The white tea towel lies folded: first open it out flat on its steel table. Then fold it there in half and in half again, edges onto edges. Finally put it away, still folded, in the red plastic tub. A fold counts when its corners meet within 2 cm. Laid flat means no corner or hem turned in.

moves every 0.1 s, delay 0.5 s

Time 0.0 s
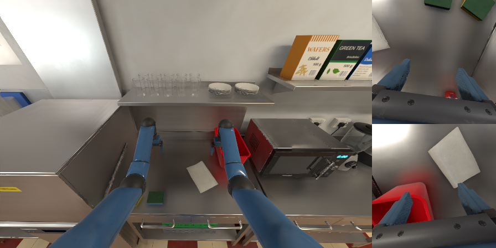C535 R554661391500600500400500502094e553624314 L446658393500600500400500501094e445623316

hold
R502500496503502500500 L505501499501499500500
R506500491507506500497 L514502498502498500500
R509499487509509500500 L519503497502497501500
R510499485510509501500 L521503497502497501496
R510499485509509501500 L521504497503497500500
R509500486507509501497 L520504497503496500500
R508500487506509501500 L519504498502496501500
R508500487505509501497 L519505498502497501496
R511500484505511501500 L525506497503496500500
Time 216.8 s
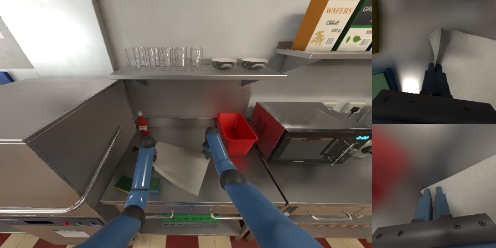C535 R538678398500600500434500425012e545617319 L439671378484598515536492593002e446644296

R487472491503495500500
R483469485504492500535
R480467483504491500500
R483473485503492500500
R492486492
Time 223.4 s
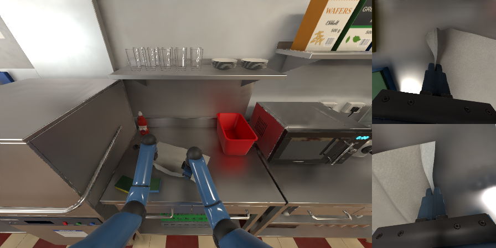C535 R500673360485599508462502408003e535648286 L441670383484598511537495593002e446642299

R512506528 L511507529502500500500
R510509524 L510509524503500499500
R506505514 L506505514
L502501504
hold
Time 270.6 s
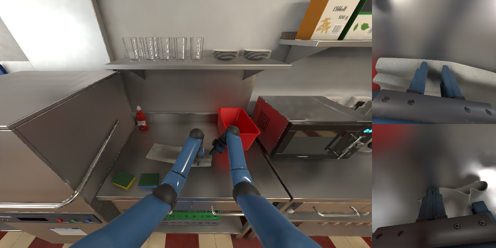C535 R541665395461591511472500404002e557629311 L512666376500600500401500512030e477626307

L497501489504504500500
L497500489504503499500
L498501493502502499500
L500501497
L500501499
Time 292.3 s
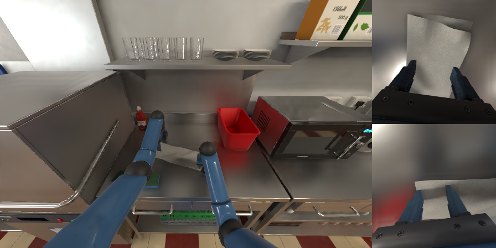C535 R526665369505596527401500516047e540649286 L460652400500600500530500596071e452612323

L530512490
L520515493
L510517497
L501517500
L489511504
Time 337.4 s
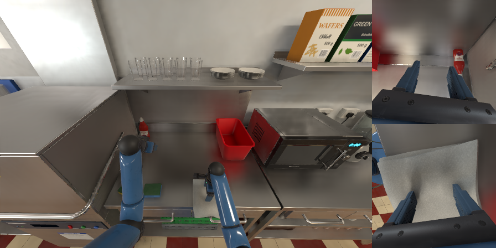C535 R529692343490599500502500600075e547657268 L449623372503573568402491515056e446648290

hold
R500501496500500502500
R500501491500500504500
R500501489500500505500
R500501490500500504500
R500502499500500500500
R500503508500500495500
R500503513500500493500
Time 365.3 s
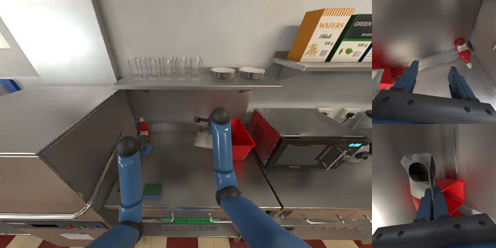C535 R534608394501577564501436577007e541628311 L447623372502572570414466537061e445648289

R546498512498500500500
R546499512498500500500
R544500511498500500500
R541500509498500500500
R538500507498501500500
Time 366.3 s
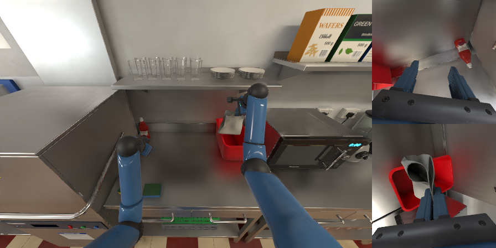C535 R576596412500581559501441581007e566606323 L447623372502572570414466537061e445648289

hold
hold
hold
hold
hold
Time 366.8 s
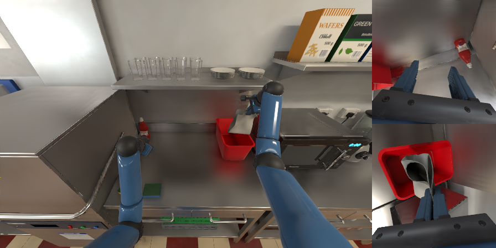C535 R593596415500583556501444583007e575600323 L447623372502572570414466537061e445648289

R500499499
hold
hold
hold
hold
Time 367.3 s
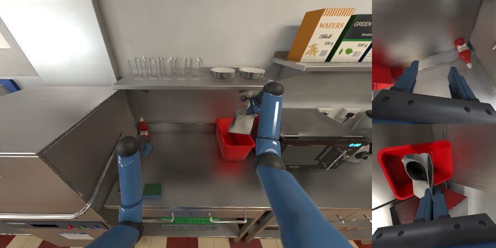C535 R593596415501582557501443582007e576600323 L447623372502572570414466537061e445648289

hold
hold
hold
hold
hold
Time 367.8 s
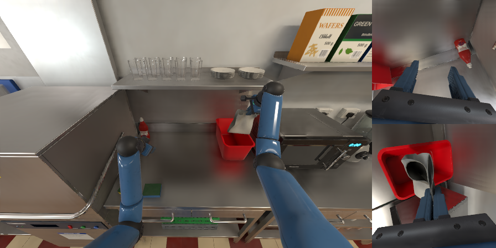C535 R593596415501582557501443582007e576600323 L447623372502572570414466537061e445648289

R500501500 L500502499
R500506500e499505500 L500506499e500506500
R500512499e499511501 L500511500e500512501
R500517500e500517500 L500517500e500517501
R500521500e499520500 L500522500e500521499
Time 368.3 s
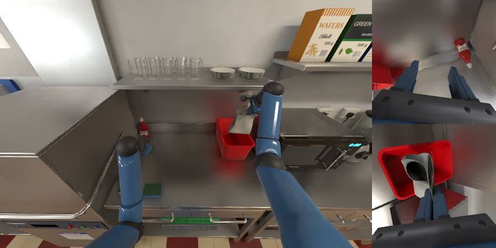C535 R593596415501582557501443582007e576600323 L447623372502572570414466537061e445648289

R500526500e499524499 L500526500e500523496
R500524500e499522499 L500523500e500521498
R500520499e499519500 L500520500e500520500
R500518499e500519501 L500519499e500520501
R500519499e500519501 L499520499e500520501
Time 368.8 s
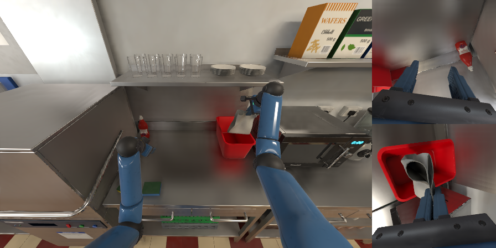C535 R593597415501583557501443582007e576599323 L447624372502572570414466537061e445648288

R500520500e500519500 L499520500e500520501
R500520500e499520500 L500520500e500520500
R499519499e499519500 L500520500e500520500
R500519499e499519500 L500519499e500519501
R500520500e500519500 L500520499e500520500
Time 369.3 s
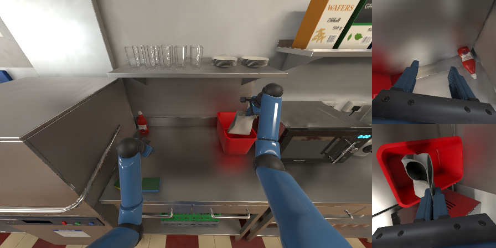C535 R593598415501583557501443582007e575600323 L447625372502572570414466537061e445648287

R500518500e500518501 L500518500e500519501
R500518499e500518501 L500519500e500519501
R500519499e500519500 L500519499e500520501
R500518500e500518501 L500518499e500519502
R500514500e500515502 L500514500e500517505
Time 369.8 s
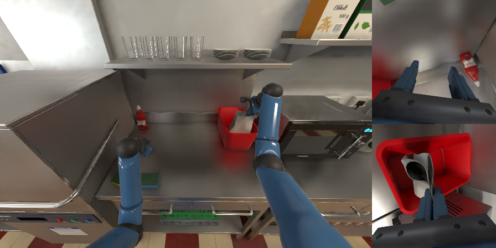C535 R593598415501583556501444583007e575600323 L447625372502572570414466537061e445648287

R500508499e500510502 L500508500e500511505
hold
hold
hold
hold
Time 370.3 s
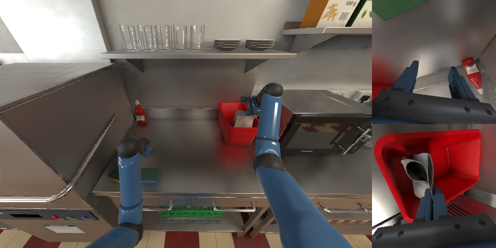C535 R593597415501583556501444583007e575600323 L447624372502572570414466537061e445648288

hold
R500501503
R499501514499500500500
R498500526
R498499532
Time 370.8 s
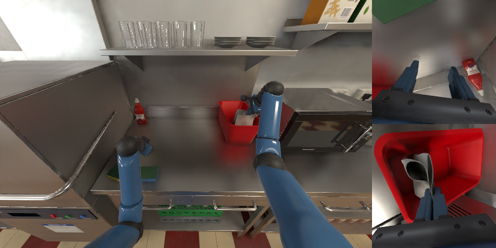C535 R593596415501583557501443582007e576600324 L447623372502572570414466537061e445648289

R498500533501500499500
R499500532503500499500
R499500531505500500500
R500500530511500500500
R500500529516500499500
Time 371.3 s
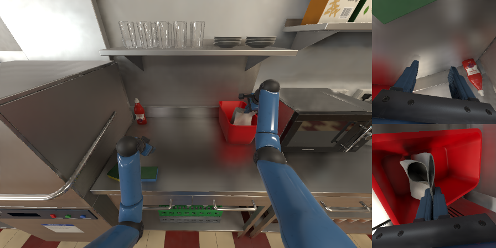C535 R592596423500583555501445583007e575594326 L447623372502572570414466537061e445649289

R500501529518500500500
R500501528518500500500
R500501524517500500500
R499502520517500500500
R500503517517500500500
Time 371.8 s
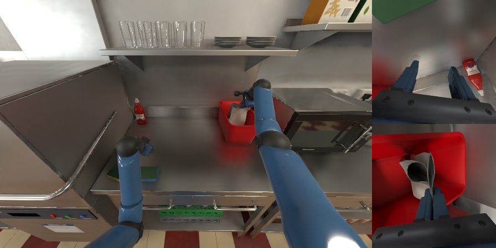C535 R592597440501576564501436576007e574577329 L447623372502572570414466537061e445649289

R500503515515500500500
R500501509509500500500
hold
R500499500
R500499499501500499500
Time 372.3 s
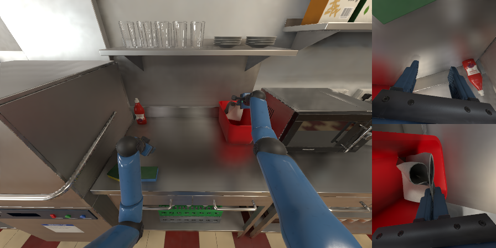C535 R592598454501553585500415553007e573584328 L447623372502572570414466537061e445649289

hold
R500500500
hold
hold
hold
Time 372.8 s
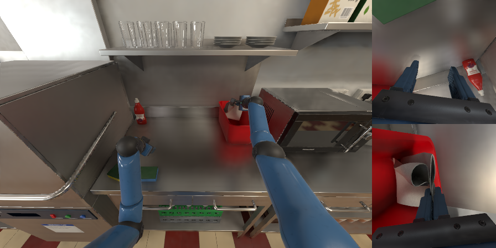C535 R592599457501543590500410543007e573588327 L447623372502572570414466537061e445649289

hold
hold
hold
hold
hold
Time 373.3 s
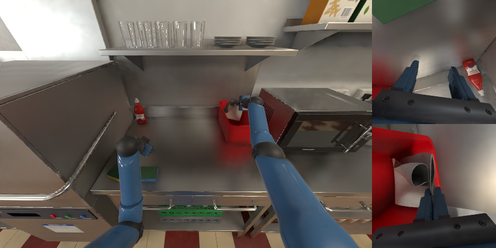C535 R592599457501543590500410543007e573589327 L447623372502572570414466537061e445649289

hold
hold
hold
hold
hold
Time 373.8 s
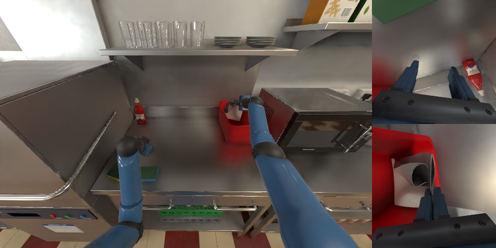C535 R592599457501543590500410543007e573589327 L447623372502572570414466537061e445649289

hold
hold
hold
hold
hold
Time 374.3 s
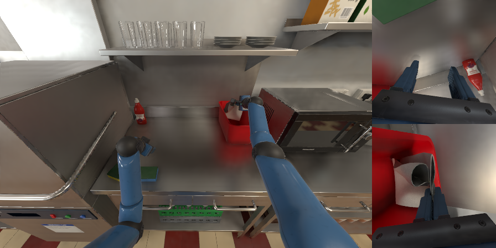C535 R592599457501543590500410543007e573589327 L447623372502572570414466537061e445649289

hold
R500501499
R501509499
R502517498499500500500
R502521497498500500500
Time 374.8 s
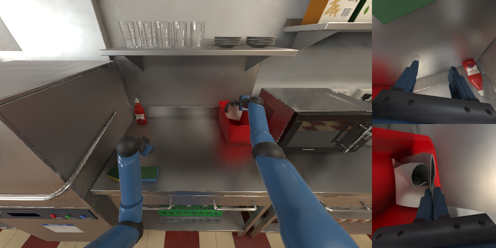C535 R592599457501543590500410543007e573589327 L447623372502572570414466537061e445649289

R501521496497500500500
R501519493495500500500
R500516489492500500500
R500509484488500501500
R500502480484500500500
R500499478481500500500
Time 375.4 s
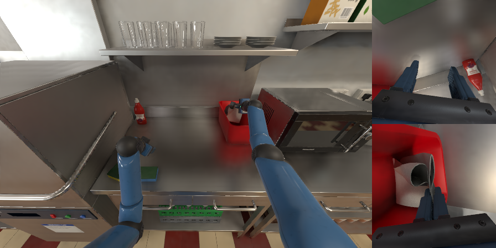C535 R593606456501544590500410544007e573592327 L447623372502572570414466537061e445649289

R499499477481500500500
R500502476482500500500
R500504475483500500500
R500505475484500500500
R500508476486500500500
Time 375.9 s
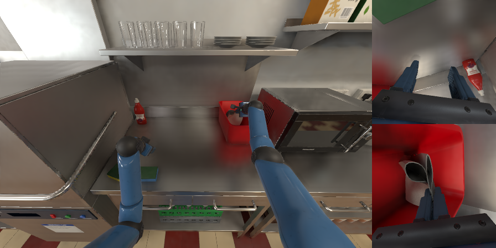C535 R593613449501560580500420560007e573593326 L447623372502572570414466537061e445649289

R499512481489500500500
R499515486492500500500
R500510492
hold
R500500499499500500500
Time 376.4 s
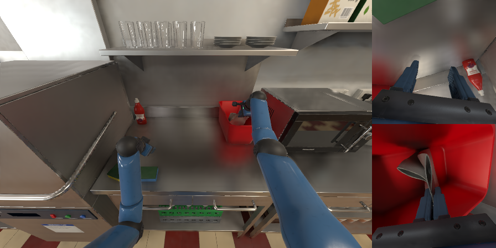C535 R593614436501583556500444583007e573585328 L447623372502572570414466537061e445649289

hold
hold
hold
hold
hold
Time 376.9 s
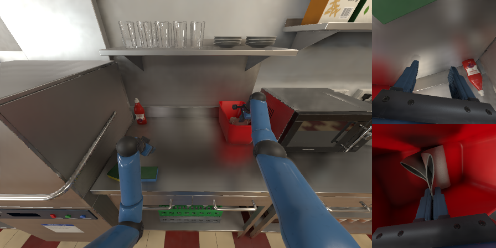C535 R593620430501589546500454589007e573587328 L447623372502572570414466537061e445649289

R500504502501500500500
R500510504502500500500
R500512505503500500500
R500512505503500500500
R501512505503500500500
R501511503503500500500
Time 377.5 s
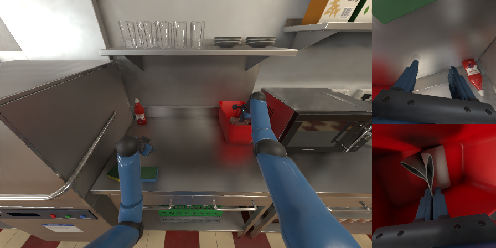C535 R593620430501589545500455589007e573586328 L447623372502572570414466537061e445649289

R501507501
hold
hold
hold
hold
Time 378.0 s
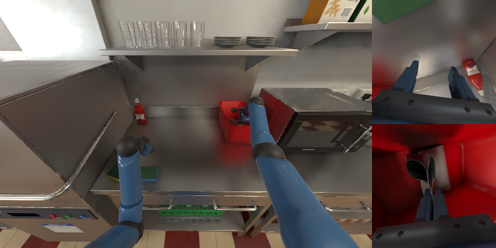C535 R593626433501587550500450587007e573590327 L447623372502572570414466537061e445649289

hold
R499495497498500500500
R498490495497500500500
R498488494496500500500
R498490493495500500500
R498491492495500500500
